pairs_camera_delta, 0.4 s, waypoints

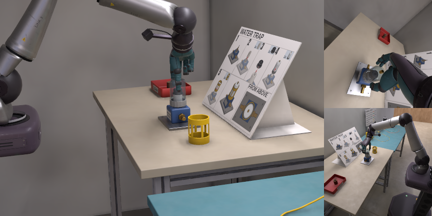R 48 -72 1670, 4 97 26, -4 -25 97, 62, tips 15 8 124, 24 86 126, 6 85 126, -10 40 66, -21 39 60. Base. Camera 494, -3 -96 -26

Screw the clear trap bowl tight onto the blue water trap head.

position x=+0 y=+0 z=-2 rotation rx=-0.9 ry=-35.6 rz=-9.2 grip=-1 thumb thumb_x=+0 thumb_y=+0 thumb_z=+0 index index_x=+1 index_y=+0 index_z=+0 middle middle_x=+0 middle_y=+0 middle_z=+0 ring ring_x=+0 ring_y=+1 ring_z=+0 little little_x=+0 little_y=+0 little_z=+0 | base forward=+0 left=+0 turn_left=+0.0
